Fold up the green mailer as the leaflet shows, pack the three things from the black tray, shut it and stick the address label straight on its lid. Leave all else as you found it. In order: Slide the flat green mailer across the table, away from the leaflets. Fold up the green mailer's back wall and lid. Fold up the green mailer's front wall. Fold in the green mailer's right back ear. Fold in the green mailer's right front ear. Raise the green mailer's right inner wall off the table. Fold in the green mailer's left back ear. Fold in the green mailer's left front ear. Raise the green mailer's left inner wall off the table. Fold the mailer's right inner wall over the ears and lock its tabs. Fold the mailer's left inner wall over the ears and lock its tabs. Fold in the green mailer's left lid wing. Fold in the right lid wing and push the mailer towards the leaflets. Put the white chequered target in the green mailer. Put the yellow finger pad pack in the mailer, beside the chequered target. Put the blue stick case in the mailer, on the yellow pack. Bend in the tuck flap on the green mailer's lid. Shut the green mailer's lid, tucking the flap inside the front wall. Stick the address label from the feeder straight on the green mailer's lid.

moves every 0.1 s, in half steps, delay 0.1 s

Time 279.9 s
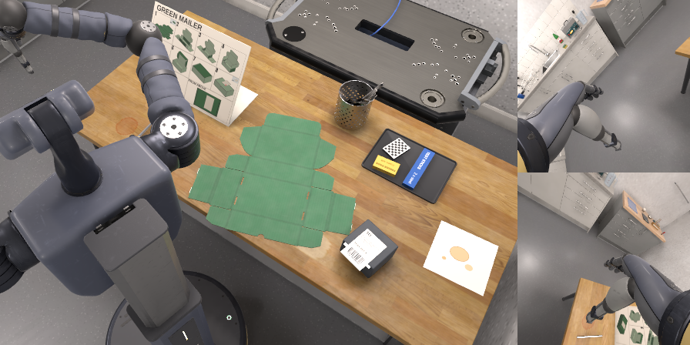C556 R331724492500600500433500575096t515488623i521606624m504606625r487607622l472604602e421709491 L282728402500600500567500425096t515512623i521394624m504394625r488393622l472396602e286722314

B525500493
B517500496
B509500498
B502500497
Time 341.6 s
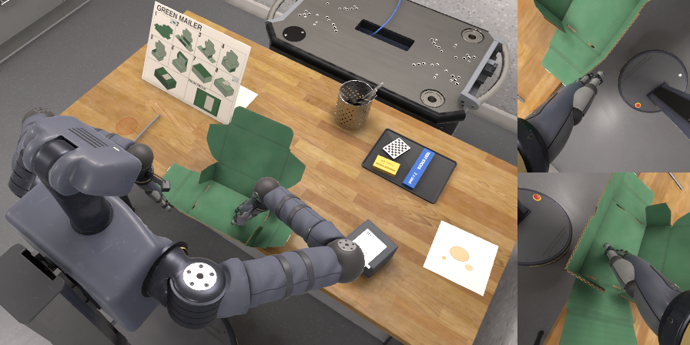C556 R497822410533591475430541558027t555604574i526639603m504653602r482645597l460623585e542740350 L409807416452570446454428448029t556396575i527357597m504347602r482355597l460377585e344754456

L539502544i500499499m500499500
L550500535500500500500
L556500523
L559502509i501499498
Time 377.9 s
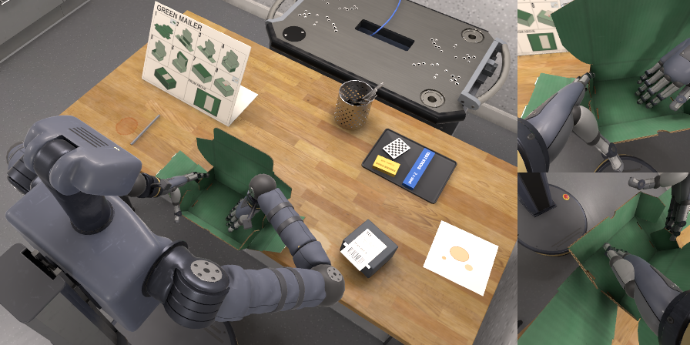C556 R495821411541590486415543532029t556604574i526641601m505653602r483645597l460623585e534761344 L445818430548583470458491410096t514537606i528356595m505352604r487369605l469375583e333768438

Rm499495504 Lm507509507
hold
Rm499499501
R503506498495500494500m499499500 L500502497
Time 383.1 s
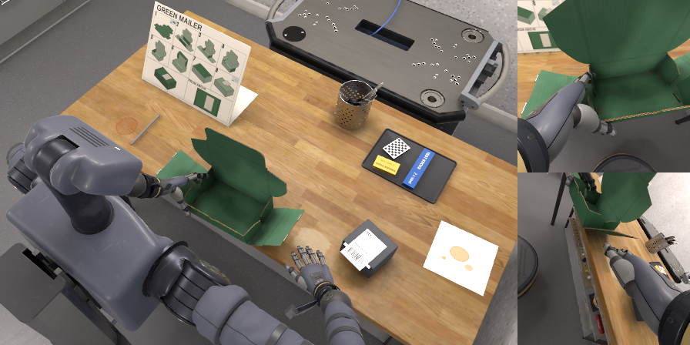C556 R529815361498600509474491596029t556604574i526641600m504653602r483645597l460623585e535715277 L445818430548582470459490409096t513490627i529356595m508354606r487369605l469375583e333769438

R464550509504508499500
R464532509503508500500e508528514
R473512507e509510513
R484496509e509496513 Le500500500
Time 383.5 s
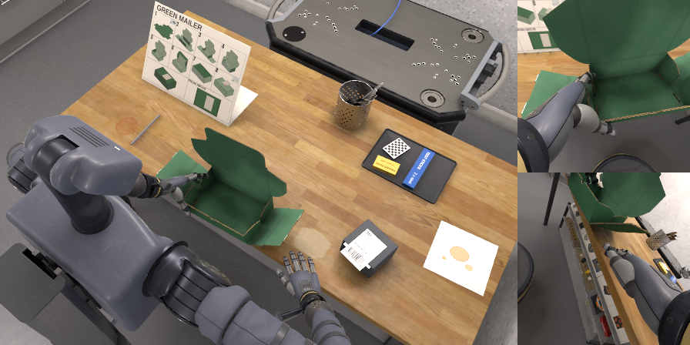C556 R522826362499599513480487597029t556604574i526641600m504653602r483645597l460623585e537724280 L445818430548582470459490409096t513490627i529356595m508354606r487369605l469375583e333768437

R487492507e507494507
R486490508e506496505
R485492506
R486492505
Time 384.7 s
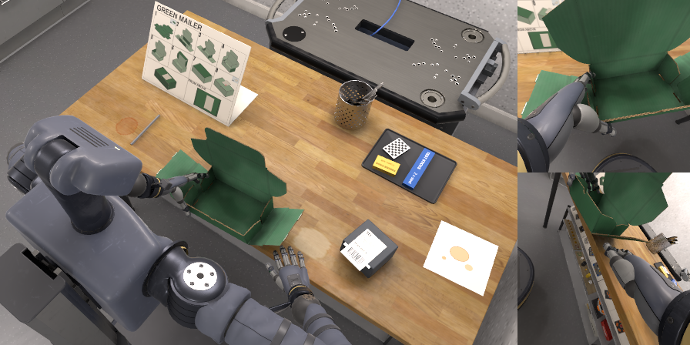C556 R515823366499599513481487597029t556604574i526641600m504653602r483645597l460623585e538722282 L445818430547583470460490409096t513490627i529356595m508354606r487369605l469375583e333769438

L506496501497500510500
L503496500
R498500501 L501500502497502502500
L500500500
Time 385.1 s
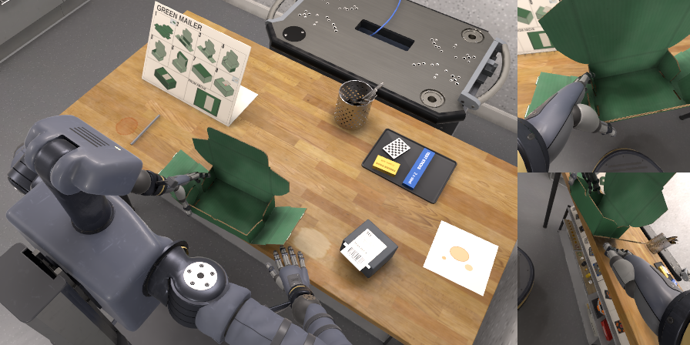C556 R516823366499599513481487597029t556604574i526641600m504653602r483645597l460623585e538722282 L446817430542585469461486409096t513490627i528356595m508354606r487369605l469375583e337770439

hold
Lt508498501
R503500500500498500500 Lt508494501m506506504
R510500500502494499500 Lt508492501
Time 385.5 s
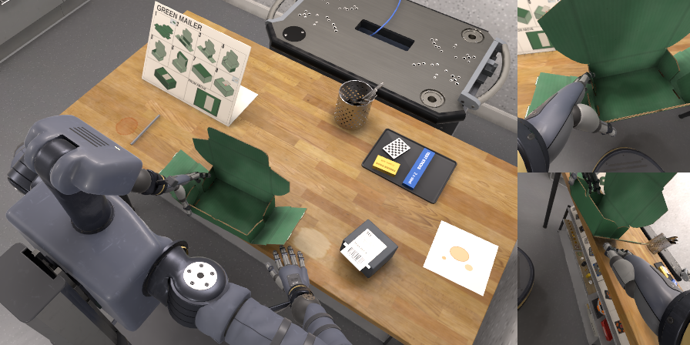C556 R515823366499599513481487597029t556604574i526641600m504653602r483645597l460623585e538722282 L446817430541585468460486409096t514489628i528356595m508354606r487369605l469375583e337770440

R521500502503486500500 Lt503491500
R533502498504478502500 Lt495492500m506505504
R541502492501474502500 Lt488492499
R542502482498474501500
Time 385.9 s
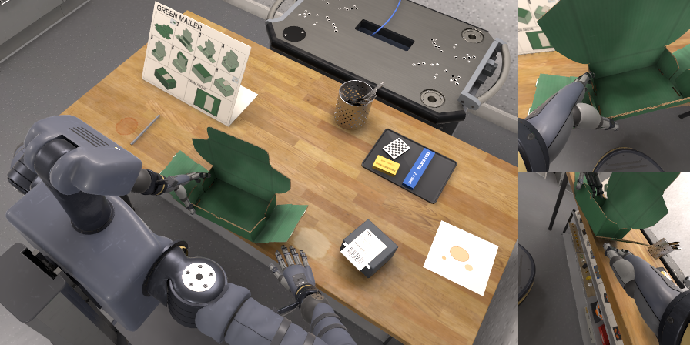C556 R520823366497599515471485594029t556604574i526641600m504653602r483645597l460623585e539722282 L446817430542585468460486410096t520481628i528356595m508354606r487369605l469375583e337770440

R535502480497480502500
R522502486497488502500
R511502495
hold
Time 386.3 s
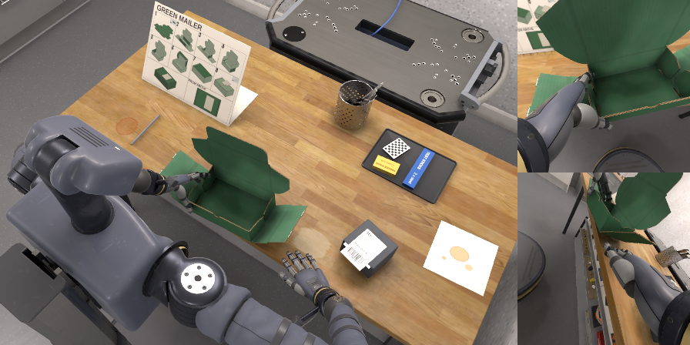C556 R527823362494599513457485589029t556604574i526641600m504653602r483645597l460623585e539721282 L446817430542585468460486409096t510477628i528356594m508354606r487369605l469375583e337770440

R499500498499500498500
hold
R498500501500500500500
hold
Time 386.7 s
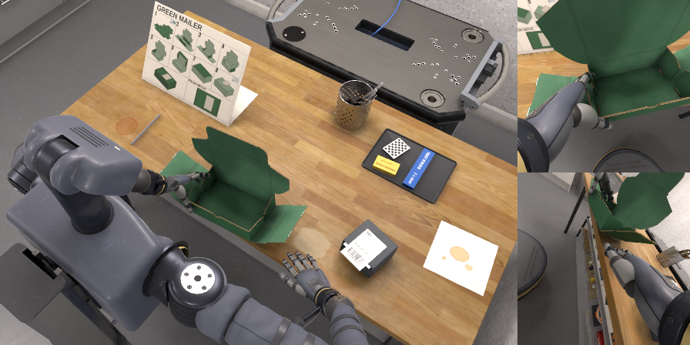C556 R527824362494599512457486589029t556604574i526641600m504653602r483645597l460623585e539721282 L446817430542585468460486409096t510477627i528356594m508354606r487369605l469375583e337770440

Re496504495
hold
Re498502497
Re497500500
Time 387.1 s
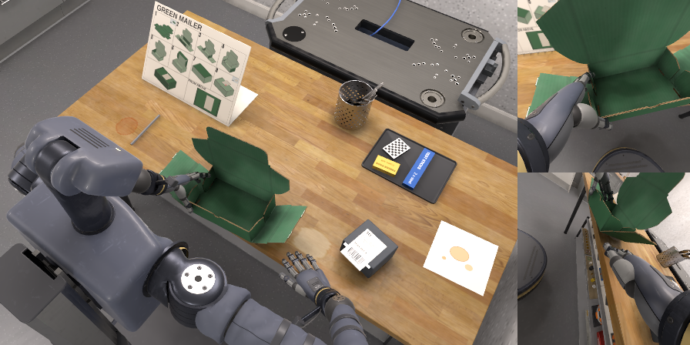C556 R527824362494599512457486589029t556604574i526641600m504653602r483645597l460623585e538722282 L446817430542585468460486409096t510477627i528356594m508354606r487369605l469375583e337770440

Re497500500
Re497502500
Re497502500
Re497502500
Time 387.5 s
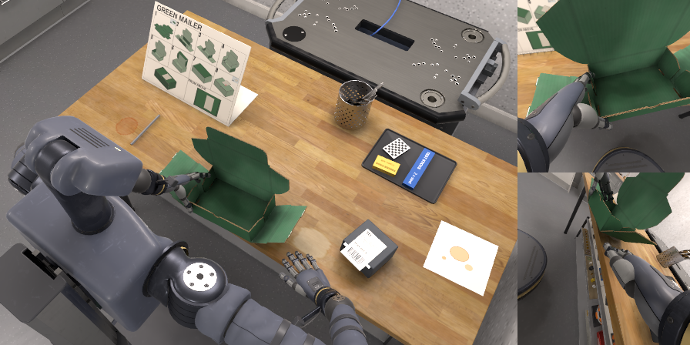C556 R527824362494599513457486589029t556604574i526641600m504653602r483645597l460623585e538722282 L446817430541585468460486409096t510477627i528356594m508354606r487369605l469375583e337770440

Re497502500
Re497502500
Re496502498
Re496502498
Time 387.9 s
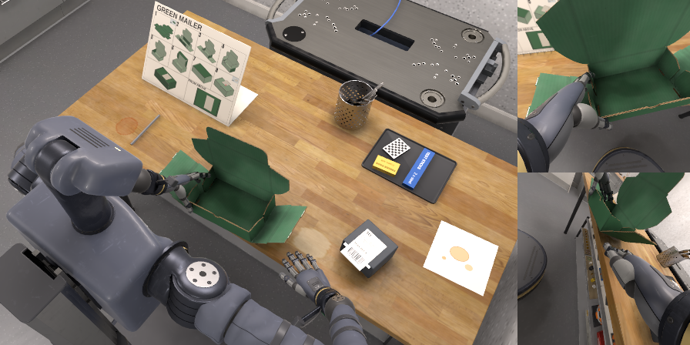C556 R527824362494599512457486589029t556604574i526641600m504653602r483645597l460623585e538723281 L446817430541585468460486409096t510477627i528356594m508354606r487369605l469375583e337770440

Re497502500
Re497502500
Re497502500
Re497502500
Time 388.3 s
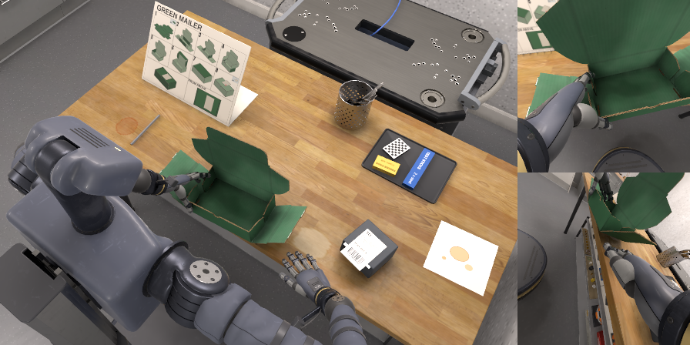C556 R527824362494599513457486589029t556604574i526641600m504653602r483645597l460623585e538723281 L446817430541585468460486410096t510477627i528356595m508354606r487369605l469375583e337770440

Re496502498
Re483524480 Le500498500
hold
Re480528475
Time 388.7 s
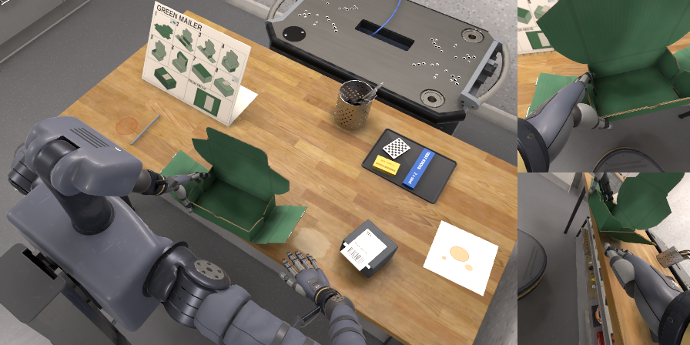C556 R527823362494599513456486589029t556604574i526641600m504653602r483645597l460623585e537724280 L446817430541585468460486409096t510477627i528356595m508354606r487369605l469375583e337770440

hold
Re475528469
Re473532470
Re469536468
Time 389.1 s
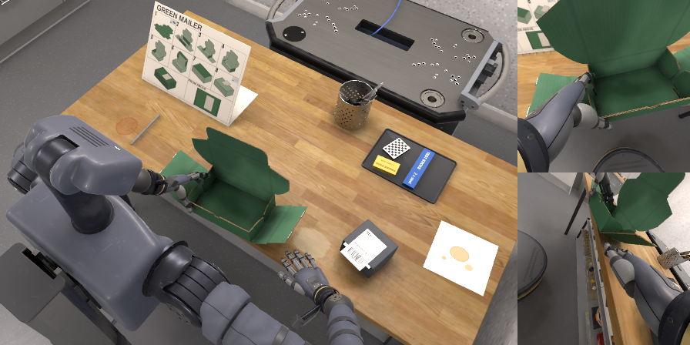C556 R526824363493599513456485588029t556604574i526641600m504653602r483645597l460623585e535727278 L446817430542585468460486410096t509477627i528356595m508354606r487369605l469375583e337770440

Re470538472
Re472538478
Re473538483
hold
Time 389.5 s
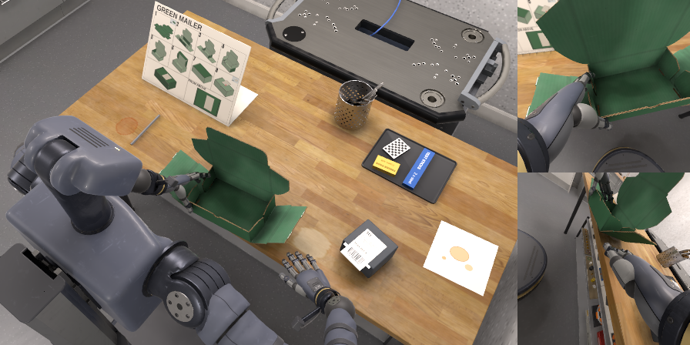C556 R527824362494599513457486589029t556604574i526641600m504653602r483645597l460623585e529735272 L446817430541585468460486410096t510477627i528356595m508354606r487369605l469375583e337770440

hold
hold
R500486520498498497500
R496470540496498495500 L500498500
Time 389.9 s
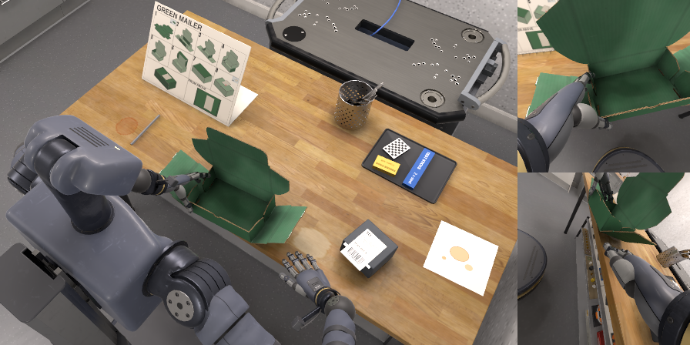C556 R527824362494599512457486589029t556604574i526641600m504653602r483645597l460623585e527738271 L446817430541585468460486410096t509477627i528356595m508354606r487369605l469375583e337770440

R497464547495498494500
R493466545497498492500 L501496502
R488466545499494496500
R482466547500492500500
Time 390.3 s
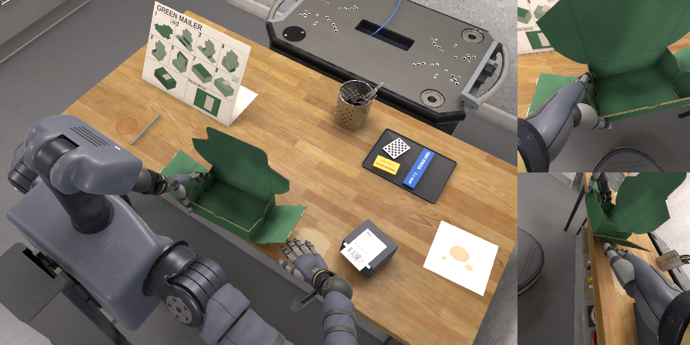C556 R526817371499600509455491589029t556604574i526641600m504653602r483645597l460623585e531737276 L446817430541585468460485410096t509477627i528356595m508354606r487369605l469375583e337769440

R484468546498488501500
R487470544498484501500
R490474541500482500500
R493480537500480500500
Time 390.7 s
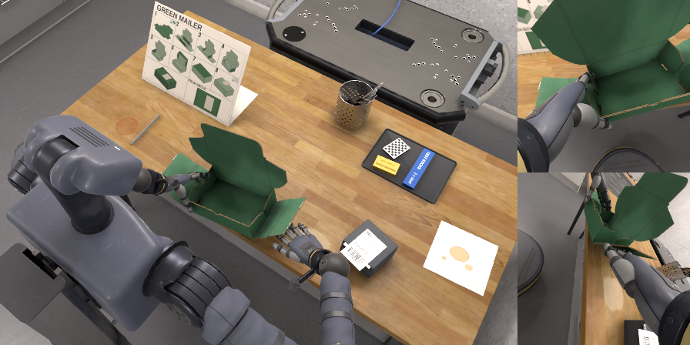C556 R523810381498600508447492584029t556604574i526641600m504653602r483645597l460623585e532746282 L446817430541585468460485410096t509477627i527356594m508355607r487369605l469375583e337769440

R495484534498480501500
R497488530500482503500
R494492526501484502500m500499501 Lt508495500m505505503
R495494524500488500500m500500501 Lt507492500i495499498
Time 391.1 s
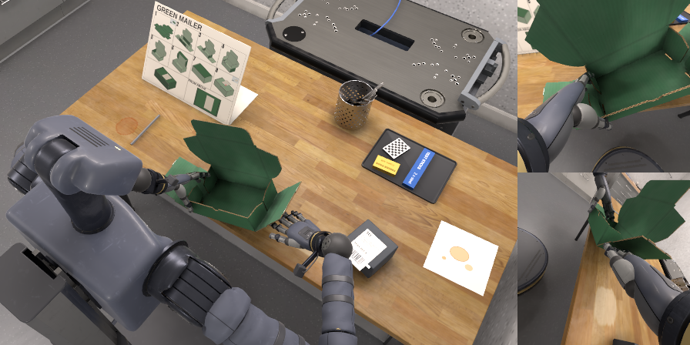C556 R522806388496600507435492576029t556604574i526641600m504653602r483645597l460623585e533755291 L446817430541585468460485410096t509477627i525355594m509356608r487369605l469375583e337769440

R497496512m500501500 Lt504490500
R498498504500498500500 Lt500491499i495500500m505501501
Lt501493499m506500500
R500500500m500500499 Lt501494499i494501501
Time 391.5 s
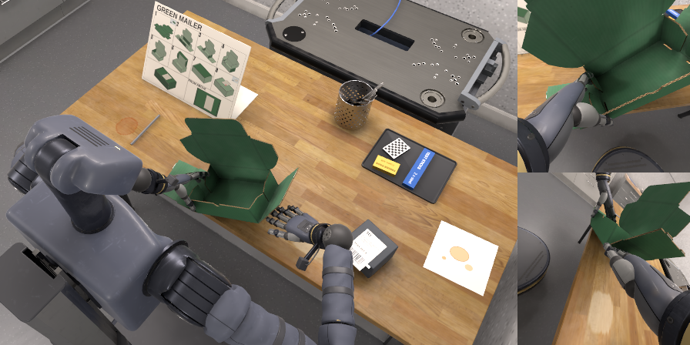C556 R521805391496600507431492572029t556604574i526641600m504654602r483645597l460623585e533757295 L446817430541585467460485410096t515470628i524354592m509358609r487369605l469375583e337769440

hold
Rm500500499
L499498498
hold
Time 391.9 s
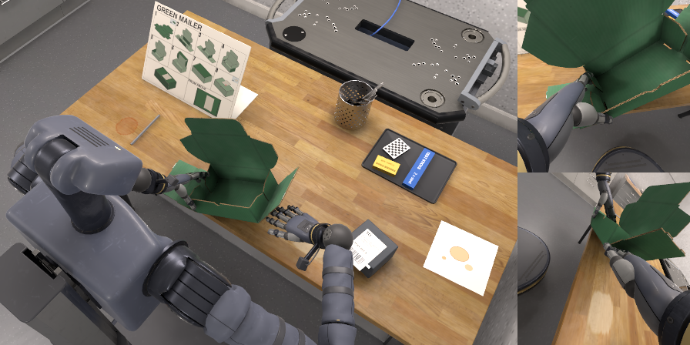C556 R521805392495600507431492572029t556604574i526641600m504653601r483645597l460623585e533758295 L446817430541585467460485410096t516467627i524354592m509357609r487369605l469375583e337769440

Rm500500501 L499498498
hold
hold
R544502483502500503500
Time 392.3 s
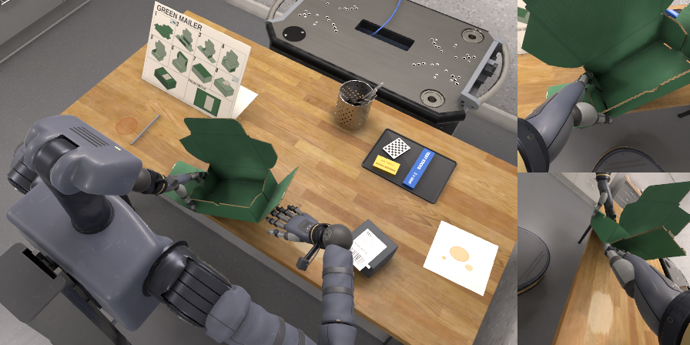C556 R521805392495600507431492572029t556604574i526641600m504654602r483645597l460623585e533758295 L446817430541585467460485410096t516466627i524354592m509357609r487369605l469375583e337769440

R589504466504498505500
R605498461501498504500
R603490465498496501500
R604480469496492498500
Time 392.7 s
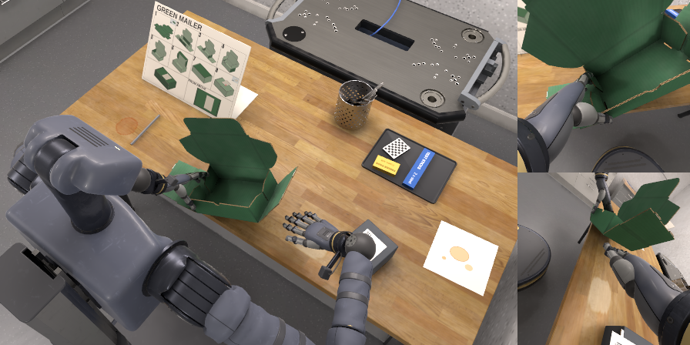C556 R536806386492599508430489571029t556604574i526641600m504653602r483645597l460623585e534755293 L446817430541585467460485410096t516466627i524354592m509357609r487369605l469375583e337769440

R596474475494490495500
R559476489493492493500 L503498500504500505500
R521478502491494491500 L508498497505500511500
R504480509494496492500 L510498493506500515500
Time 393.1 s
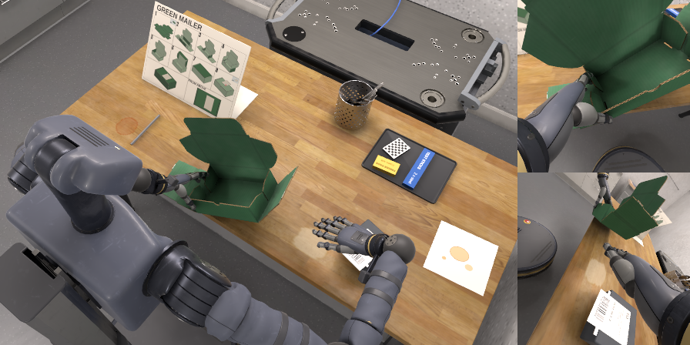C556 R555801381495600505426493567029t556604574i526641600m504653602r483645597l460623585e537752298 L446817430540586468460485409096t516466627i523354592m510357609r487369605l469375583e338770440

R501480512495496494500 L511498495508500519500
R500478510495496494500 L515498494511500522500
R503478510495496494500 L515500494512500523500
R503480510495496494500 L514500492512500523500e565520508
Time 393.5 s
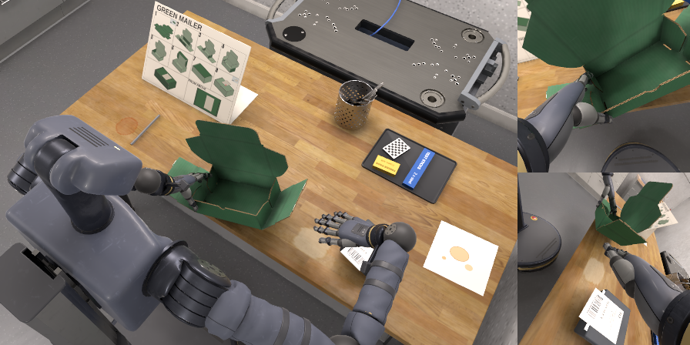C556 R556796383500600501423500564029t556604574i526641600m504653602r483645597l460623585e539751301 L448817429528592474463485408095t516466627i524354593m509357608r487369605l469375583e348775441

R500480510494496495500 L513500493511502522500
R500478510494496495500 L512500496508502519500
R503478510495494494500 L510502497507500517500
R503478510495494494500 L508502494507500513500
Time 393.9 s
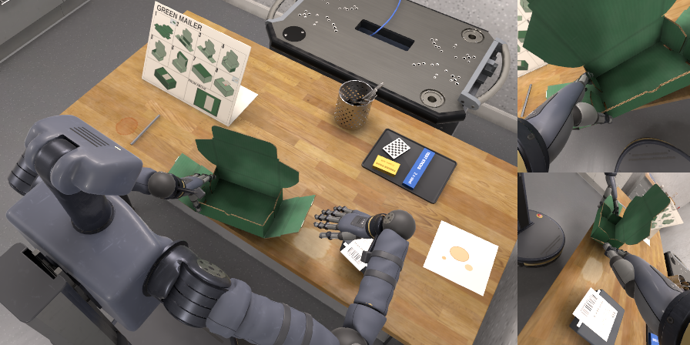C556 R556792385505600496422506562029t556604574i526641600m504653602r483645597l460623585e540750305 L451817428512597481464486408095t516466627i524354593m509357608r487369605l469375583e361779442

R501480509496496495500 L506500495504500509500
R499488506498498497500
hold
hold
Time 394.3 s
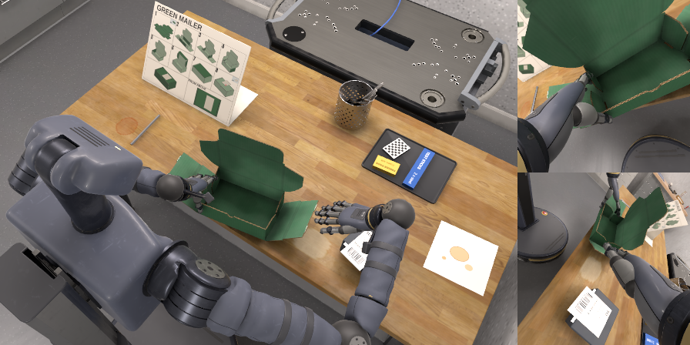C556 R557788387508599494420510559029t556604574i526641600m504653602r483645597l460623585e542749308 L452817427504599484466486407095t516466627i523354592m510357608r487369605l469375583e367781442

hold
R460498526494498492500
R420494553487498482500
R402496566485496479500
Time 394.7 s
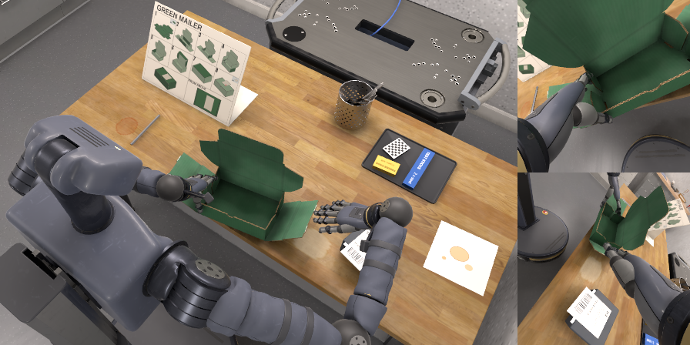C556 R554788388511599492420513558029t556604574i526641600m504653602r483645597l460623585e542750310 L452817427504599484466486407095t516466627i523354592m510357608r487369605l469375583e367781442

R404500565485496479500
R408514557486498481500
R410526550488498484500
R414542545491498484500
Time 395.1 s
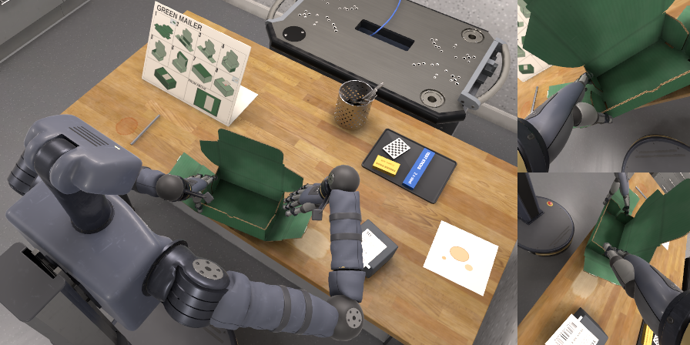C556 R534789402527594481422533554029t556604574i526641600m504653602r483645597l460623585e541755325 L452817428504599484466486407095t516466627i523354592m510357608r487369605l469375583e367781442

R416554541492500486500
R423566536493500490500
R432576529495500494500
R442586522496500495500
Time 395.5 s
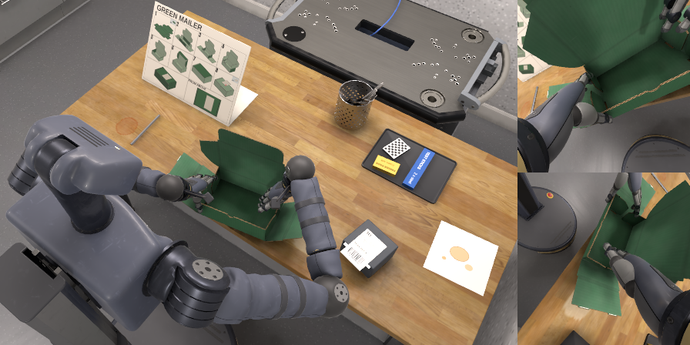C556 R516800410536590475426544551029t556604574i526641600m504653602r483645597l460623585e535762338 L452817427504599484466486407095t516466627i523354592m510357608r487369605l469375583e367781442

R453590517
R474570509
R493544500
R504530495
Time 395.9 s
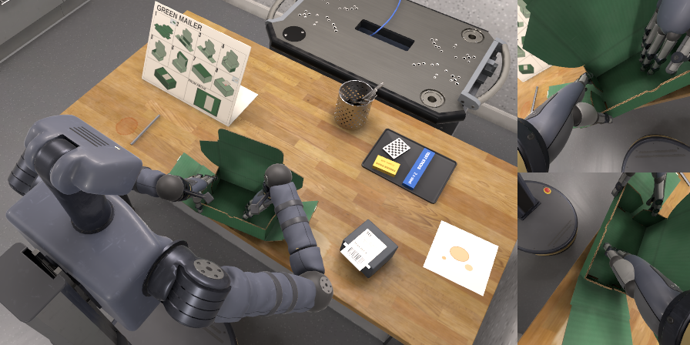C556 R506818414539588472427547550029t556604574i526641600m504653602r483645597l460623585e528770343 L452817427504599484466486407095t516466627i523354592m510357608r487369605l469375583e367781442

R510526493m500501498
R507520493
Rm500498502
hold
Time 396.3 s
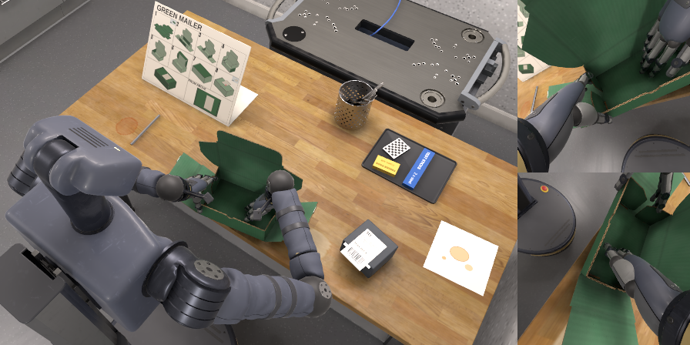C556 R507822414537590475426544551030t556604574i526641600m505657597r483645597l460623585e528771340 L452817427504599484466486407095t516466627i524354593m509357608r487369605l469375583e367780442

Rm500497504
hold
R493508493493502493500m499496505 L498498501
R485508489493506493500m499495506 L497498502
